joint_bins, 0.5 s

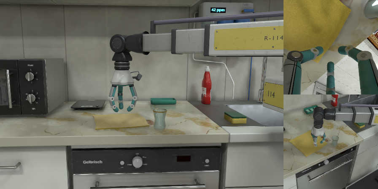R joints 31 89 93 -1 -89 -132, 583 -343 986, 0 0 -100, -18 98 0, 39, tips 0 -28 146, 24 14 147, -24 14 147. Torso joints 755. Camera 560 598 1192, -6 -99 -16, -100 6 0

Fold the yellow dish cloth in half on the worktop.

128 128 128 128 128 128 72 128 128 128 128 128 128 128 128 128 88
